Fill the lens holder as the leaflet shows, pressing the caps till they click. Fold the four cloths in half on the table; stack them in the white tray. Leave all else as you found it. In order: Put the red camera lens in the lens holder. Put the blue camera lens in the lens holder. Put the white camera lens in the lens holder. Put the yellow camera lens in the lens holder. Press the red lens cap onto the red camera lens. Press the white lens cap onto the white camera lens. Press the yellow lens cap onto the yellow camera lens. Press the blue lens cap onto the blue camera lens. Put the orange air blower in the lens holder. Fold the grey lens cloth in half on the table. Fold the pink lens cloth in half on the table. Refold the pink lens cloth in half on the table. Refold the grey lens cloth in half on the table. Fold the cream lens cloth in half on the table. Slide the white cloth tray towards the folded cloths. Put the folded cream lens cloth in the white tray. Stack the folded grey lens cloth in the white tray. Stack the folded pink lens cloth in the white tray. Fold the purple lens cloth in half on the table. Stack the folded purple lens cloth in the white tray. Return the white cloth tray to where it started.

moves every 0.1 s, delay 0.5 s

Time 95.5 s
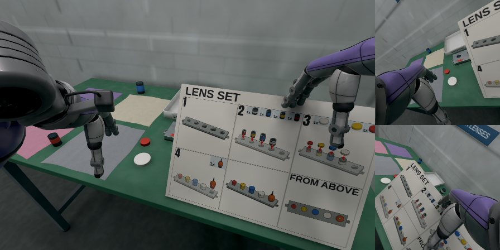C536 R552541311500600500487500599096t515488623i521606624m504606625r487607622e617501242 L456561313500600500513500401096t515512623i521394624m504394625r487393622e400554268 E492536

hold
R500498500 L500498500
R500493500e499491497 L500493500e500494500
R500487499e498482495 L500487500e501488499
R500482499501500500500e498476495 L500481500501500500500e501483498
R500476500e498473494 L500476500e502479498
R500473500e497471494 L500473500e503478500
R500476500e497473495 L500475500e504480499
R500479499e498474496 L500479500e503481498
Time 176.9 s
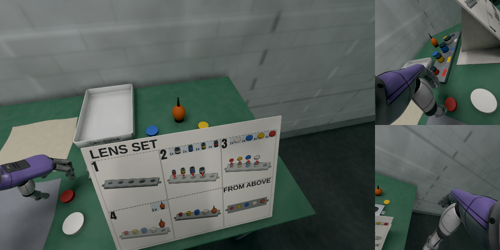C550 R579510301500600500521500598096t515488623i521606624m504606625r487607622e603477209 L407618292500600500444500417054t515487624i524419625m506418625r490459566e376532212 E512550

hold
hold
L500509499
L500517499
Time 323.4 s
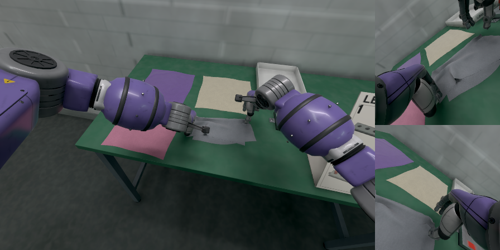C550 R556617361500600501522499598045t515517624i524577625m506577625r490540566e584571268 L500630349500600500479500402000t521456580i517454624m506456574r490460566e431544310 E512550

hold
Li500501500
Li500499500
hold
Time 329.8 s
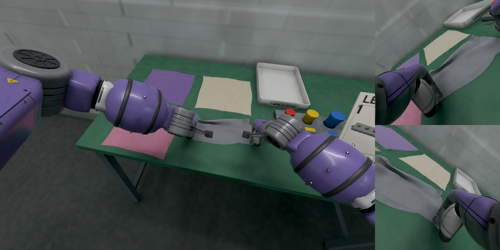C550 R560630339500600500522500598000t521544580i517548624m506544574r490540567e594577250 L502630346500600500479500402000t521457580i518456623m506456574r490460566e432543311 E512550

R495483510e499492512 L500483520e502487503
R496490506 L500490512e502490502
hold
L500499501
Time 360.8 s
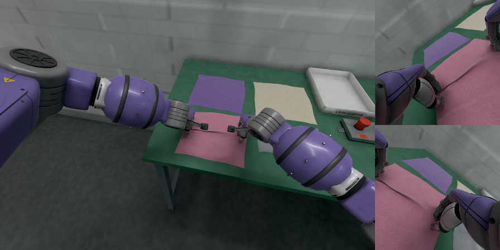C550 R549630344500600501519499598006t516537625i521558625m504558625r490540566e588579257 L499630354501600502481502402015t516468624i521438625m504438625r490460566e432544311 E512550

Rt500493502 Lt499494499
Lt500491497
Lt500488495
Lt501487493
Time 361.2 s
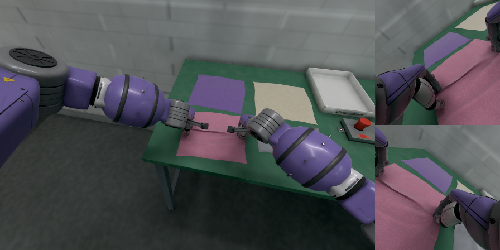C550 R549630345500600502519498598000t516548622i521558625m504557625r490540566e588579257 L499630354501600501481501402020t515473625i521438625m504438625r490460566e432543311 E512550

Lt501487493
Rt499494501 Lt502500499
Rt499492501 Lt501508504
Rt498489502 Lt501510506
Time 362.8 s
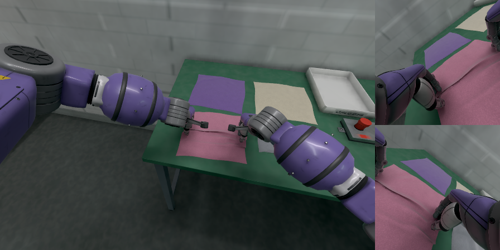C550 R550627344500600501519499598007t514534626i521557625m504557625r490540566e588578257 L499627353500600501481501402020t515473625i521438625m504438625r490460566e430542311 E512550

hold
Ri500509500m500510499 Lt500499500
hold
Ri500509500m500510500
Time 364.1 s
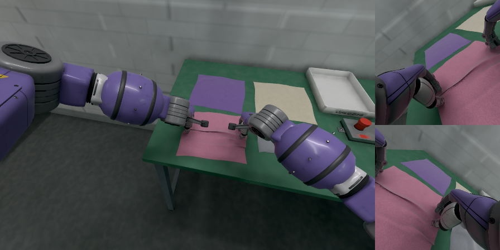C550 R550627344500600501519499598021t517539624i521575625m504575625r490540566e588578257 L499627353500600501481501402014t517467625i521438625m504438625r490460566e430542311 E512550

R499501497 L507501528496501501500e520500504
R499501496 L506500528496500500500e521501503
R499502496 L505500526497500500500e520502502
R499505497 L503503517
R499507499 L501506506
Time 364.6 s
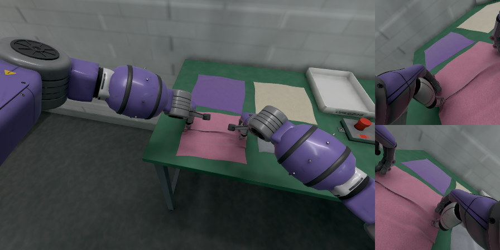C550 R549627343500600501519499598021t517539624i521575625m504575625r490540566e588578256 L501627362499600497481497402014t517467625i521438625m504438625r490460566e436540312 E512550

R499507499 L500506502
R499507499 L500506502
R500505500 L501504504
L501502505
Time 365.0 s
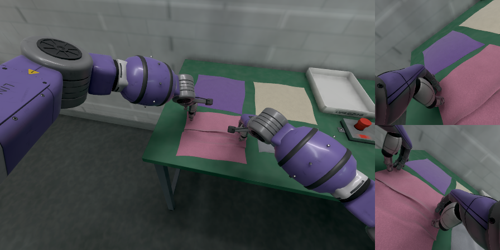C550 R549629342500600501519499598021t517539624i521575625m504575625r490540566e589579256 L503628371499600492481492402014t517467625i521438625m504438625r490460566e444541313 E512550

Rt499500500 L501502506
Rt499502499 L501501507
Rt499504498 L502501507
Rt499506497 L502501507
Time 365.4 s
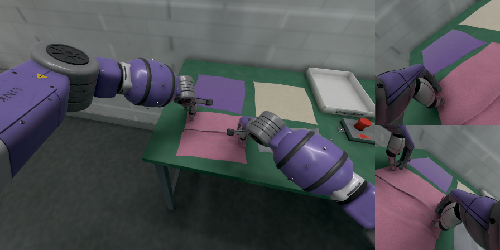C550 R549630342500600502519498598021t516539624i521575625m504575625r490540566e588580256 L503630372499600493481493402014t517467625i521439625m504438625r490460566e446543313 E512550

Rt499508496 L502501507
Rt500503499 L502501507
Rt501496502 L501502507
Rt501494503 L501501507
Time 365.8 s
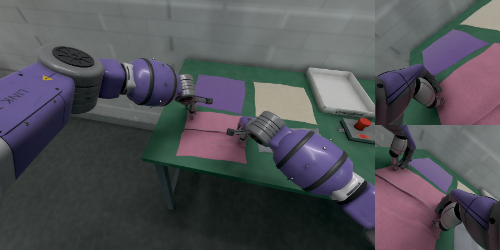C550 R548630342500600502519499598021t516539624i521575625m504575625r490540566e588580256 L504630375499600493481493402013t517467625i521440625m504439625r490460566e448544313 E512550

L500495505
L499490502
Rt500495502 L499491500
Rt500494502
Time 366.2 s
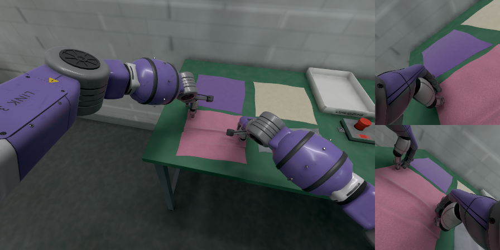C550 R549630342500600502519498598015t515544622i521574625m504574625r490540566e588580255 L505630377499600493481493402012t517467625i521441624m504439625r490460566e450545313 E512550

Rt499493502
hold
Rt498493502
hold
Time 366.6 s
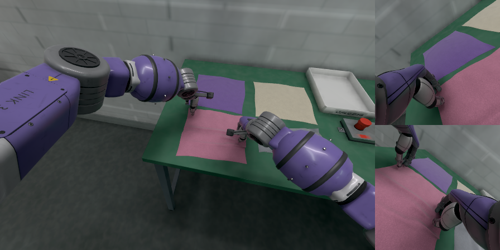C550 R549630342500600502519498598017t516542623i521575625m504574625r490540566e588580255 L504627378499600493481493402014t517467625i521438625m504438625r490460566e449544313 E512550

Rt498494502 Lt501494500i500492500m500492500
Li500490500m500488500
Rt498495501 Li500489500m500489500
Li500493500
Rt497495500
Lm500499500
Rt497496500
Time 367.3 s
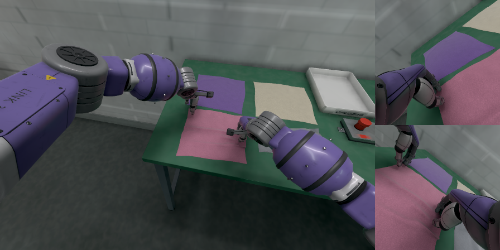C550 R549630342500600502519498598018t515541624i521575625m504574625r490540566e588580255 L504627378499600493481493402016t517465625i521434625m504434625r490460566e449544313 E512550

Rt498498500
Rt498501500
Rt499504500
Rt501501501
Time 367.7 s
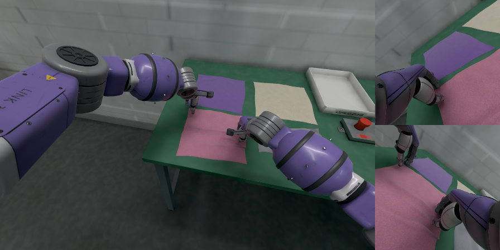C550 R549630342500600502519498598019t515541623i521575625m504574625r490540566e588580255 L504627378499600493481493402021t518461625i521425625m504425625r490460566e449544313 E512550

Rt502502501
Rt502503500
hold
Rt501503499
hold
L501501501
Rt502502498
hold
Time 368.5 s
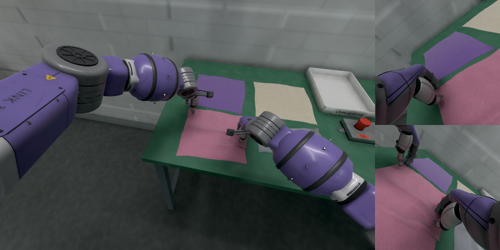C550 R548630342500600502519498598018t514542624i521575625m504575625r490540566e588580255 L504627378499600493481493402021t518461625i521425625m504425625r490460566e449544313 E512550

Rt502500498 L500500501
Rt501496502
Ri500501501 L499500493
Ri500502501 L497501481502500500500e484491501
Rt500497502i500501501 L494501473503500500500e478490500
Rt499495502i500502500 L492500469502500499500e476493499
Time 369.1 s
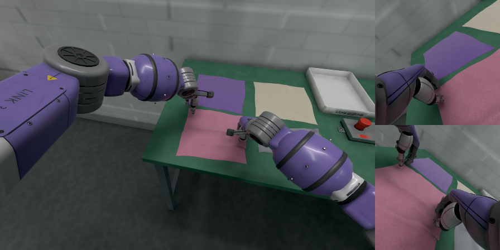C550 R549630342500600502519498598016t516544622i521574625m504574625r490540566e588580255 L505627378499600493481493402021t518461625i521425625m504425625r490460566e449544313 E512550

Rt499494502i501502500 L493500469502500499500e476496498
L493502469502500500500e480499497
Rt498493501i500500499 L494502468502500500500e481500496
Rt498493500 L495500470502500499500e483501496
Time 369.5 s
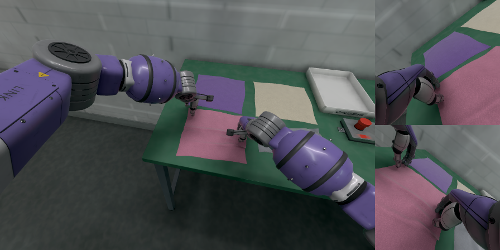C550 R549630342500600502519498598017t516542623i521574626m504575625r490540566e588580255 L503627372499600496481496402021t518461625i521425625m504425625r490460566e444541313 E512550

Ri499499500 L495503476501500500500e488503497
Rt498495499 L498505488e496504499
Rt498499499 L500507497500500500500e501504500
Rt499502500 L500508499
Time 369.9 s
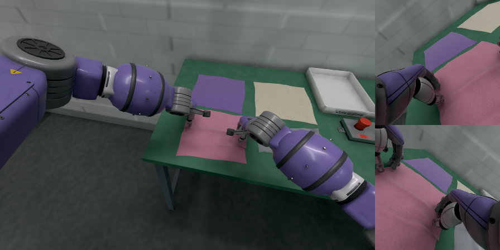C550 R549630343500600502519498598019t516541624i522576626m504575625r490540566e588580256 L500627358500600500481500402021t518461625i521425625m504425625r490460566e434540312 E512550

Rt502502502 L500505500
Ri501499500 L500503500
Lt499500499
Rt502500501 Lt498500499
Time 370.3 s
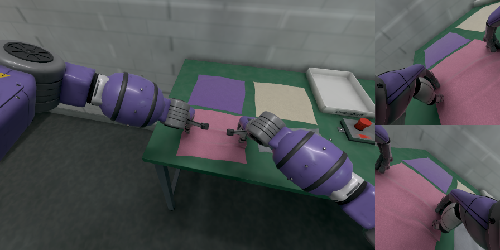C550 R548630342500600502519498598023t514537622i521575625m504575625r490540566e588580255 L499629352500600501481501402021t518461625i521425625m504425625r490460566e431542311 E512550

Rt502501500 Lt498498498
Rt503502500i499500500 Lt498495497
Rt503503499 Lt498494498
Rt503503498i499496500m500496500 Lt501501501
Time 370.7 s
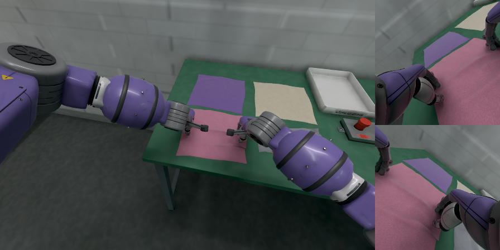C550 R549630342500600502519498598020t514540624i521575625m504575625r490540566e588580256 L499630352501600501481501402021t517461625i521425625m504425625r490460566e431542311 E512550

Rt503504497i500490500m500489500 Lt502504502
Ri500489500 Lt502505502
Rt500497501i501490500m500489500
Rt499495503i500493500m500488499 Lt500502501
Ri500497500m501488499 Lt499502502
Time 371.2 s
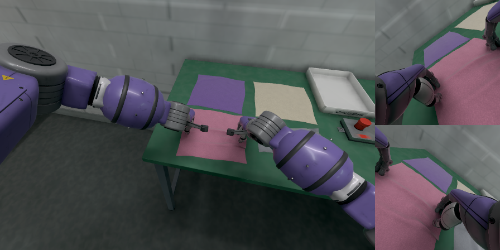C550 R549630342500600502519499598019t515541624i521575625m504575625r490540566e588580256 L499630352500600501481501402016t515456622i521425625m504425625r490460566e431543311 E512550

Rm501487498 Lt499501501
Ri500501500m501486496 Lt498500501
Rm500496498
Rt499497501m500503500 Lt498500499
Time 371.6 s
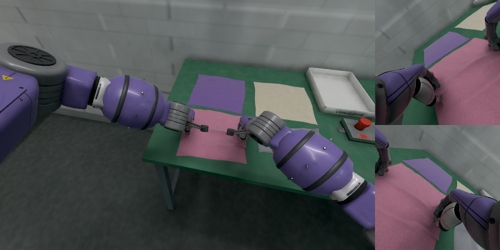C550 R549630343500600502519498598008t517543622i521563626m504568626r490540566e588580255 L499630351501600501481501402019t517460624i521426625m504425625r490460566e431542311 E512550

Rt499494501m499507501 Lt497501498
Rt498492502i500502500 Lt497505498
Rt497490502 Lt498503499
Rt497489502m500502500 Lt502502501
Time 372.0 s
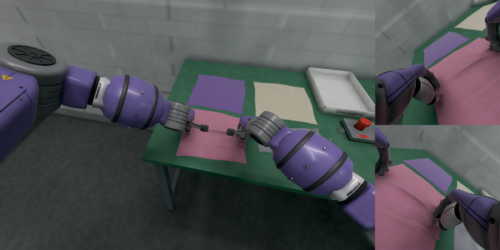C550 R549630342500600502519498598001t516541624i521561626m505555624r490540566e588580255 L499630352501600501481501402019t516459624i521425625m504425625r490460566e431542311 E512550

Rt496489502i500501500 Lt503500502
Lt503499502
Rt497492502i500499500
Rt497494501 Lt502498500
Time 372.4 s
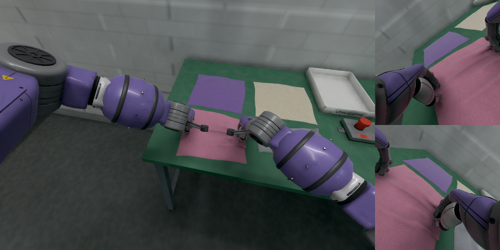C550 R549630342500600502519498598005t516541624i521561625m504561625r490540566e588580255 L499630351501600501481501402020t514461623i521426625m504425625r490460566e431542311 E512550

Rt497496501 Lt501496499
Rt497497501 Lt501495498i500511500m500511500
Rt497499501 Lt501493498i500515498m500515497
Rt497500500 Lt501494498i500516497m500515496
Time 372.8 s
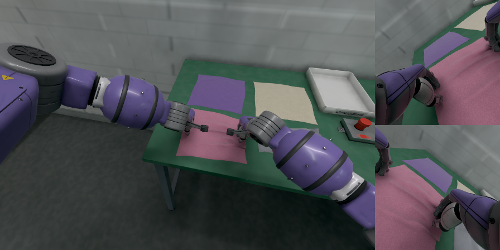C550 R549630343500600502519498598009t515539624i521563625m504562625r490540566e588580256 L499630352501600501481501402021t515461624i521425625m504425625r490460566e432542311 E512550

Rt497501500 Lt501502501i499516495m500516494
Lt500505502i499514496m501514495
Rt497501499 Lt499511503i499514495m501513495
Rt497500499 Lt498513502i499513495m501509496
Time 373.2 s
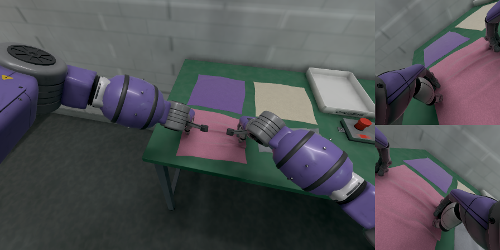C550 R548630342500600502519498598007t514540624i521562625m504563625r490540566e588580255 L499630352500600501481501402005t516456623i521436625m504436624r490460566e432542311 E512550

Lt498513502
Lt498510501
Rt500498500i500501500 Lt498505501
Rt501498501 Lt499500501
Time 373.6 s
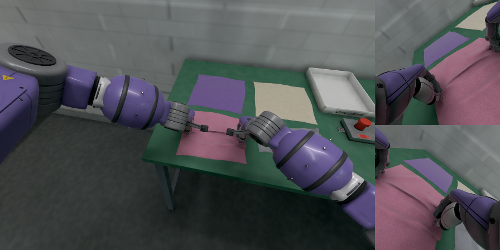C550 R548630342500600502519498598006t514541624i521562625m504563625r490540566e588580256 L499630352501600501481501402000t516459624i521447622m505451618r490460566e432542311 E512550

Rt503498502i500502501 Lt499495500
Rt503498502i500503501 Lt500490499
R501501499t503496502i500501500 L500501500t500488498
R500497499t503494502 L500496500t501486497
R500491500i500499500 L500491501t501485495
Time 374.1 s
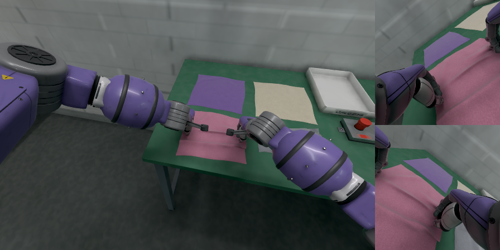C550 R548630342500600502519498598006t512541623i521562625m504562625r490540566e588580255 L499630352501600501481501402000t515465625i520455619m505456616r490460566e432542311 E512550

R500486501t501497500 L501487501t502494498
R500488500t501501499e503493503 L501488500t502498499
R500495500t501503499 Lt502500499
R501499500
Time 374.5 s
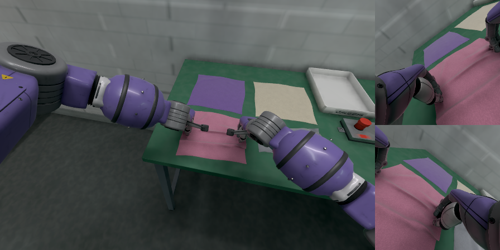C550 R548630342500600501519499598008t515539625i521563625m504562625r490540566e588579255 L499629351500600501481501402000t515461626i520453620m505454617r490460566e431542311 E512550

hold
R500500500
R499500497t498491500i503501500m502501501 L499500496t499505499i503485506m501483509
R497499488501501500500t498486500i503507500m502507501 L497500487501500500500t499510499i502479506m501477509
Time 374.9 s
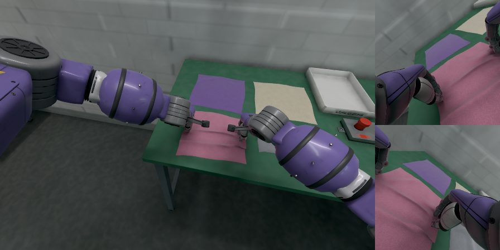C550 R549625342500600502519498598010t516537625i521562626m504562625r490540566e589578256 L499625352500600501481501402000t516463625i520453619m505455616r490460566e430540311 E512550

R495499480502501500500t499481500i502512500m502512500 L496500479502500500500t499515499i503476505m501474507
R494499478502500499500t500481500i500517500m501516500 L495499476503501499500t500518500i502479502m500479502e490501497
R495498478502500499500t500481500i500518500m501517500 L495499476503501499500t500519500i501481500m500482500
R495499478502501499500t500481500i500518500m500518500 L494499477t500519500i501481500m500482500
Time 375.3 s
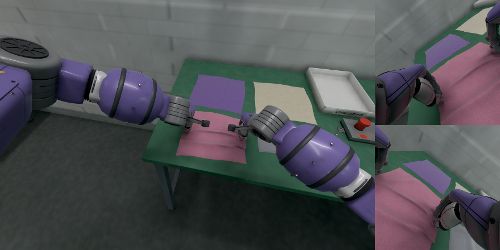C550 R548625342500600501519499598010t516538625i522562626m504563625r490540566e590578256 L499625351500600501481501402000t516464625i520452620m505453618r490460566e430540311 E512550

R495499478502501500500t500481500i500518500m500518500 L495499477502500500500t500519500i500482500m500482500
R495499479502500500500t500482499i500517499m500518499 L495499477502500500500t500518500i500482500m500482500
R496499479502500500500t500484498i500512499m500516499e507501488 L495499476502501500500t500517499i500484499m500483500e494503497
R496499479502500499500i500508499e506500488 L494499477502501500500e495502497
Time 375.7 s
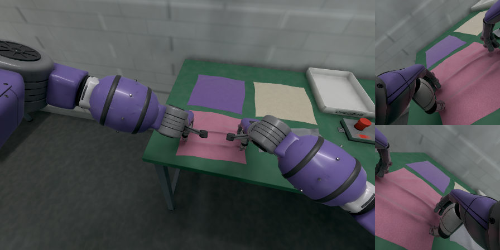C550 R546624333501600505520495598049t515515625i524579626m506579626r490540566e592580250 L497624342502600505480505402046t515483624i523423626m506422625r490460566e426540310 E512550

R495501480503500499500i500505499m500505500e504503487 L495502478503500499500i500495499m500494500e496506497
R495509481505501499500e502506484 L495509479505500499500
R496515481506500499500e501508481 L496514479506500499500
R497515482507500499500e500507480 L497515480506500499500
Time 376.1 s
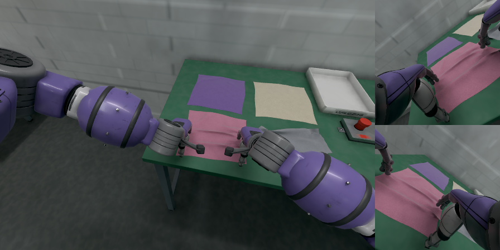C550 R544624324501600508520492598094t515492624i524601625m506602625r490540566e595581244 L495624332502600508480508402092t515507624i524399625m506400625r490460566e422542308 E512550

R497514484505500499500 L497514484506500499500
R498511491503500499500 L498511491
R499508497 L499507497
R501506500 L500506500
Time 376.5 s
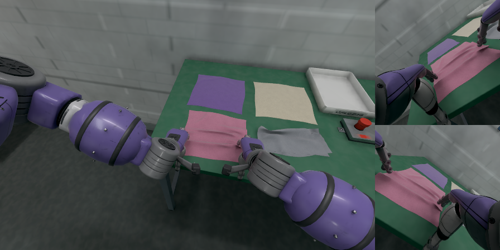C550 R542627316503599515521484597096t515487623i524606624m506607625r490540566e596583237 L493627323503599515480515403096t515512623i524394624m506394625r490460566e421547306 E512550

R501506500 L500507500
R501506499 L500506500
R499505498 L500505499
R499503495 L499503496
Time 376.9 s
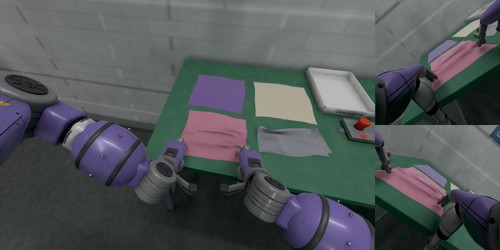C550 R542631312504598521520479596096t515487623i524605624m506607625r490540566e596585232 L492631319504598521480521404096t515512623i524394624m506394625r490460566e422553305 E512550

R498501492 L498502494e495506495
R498501491 L498501493e493508494
R498501491m500497501 L499500493e495507495
R498501491 L499500493m500503501
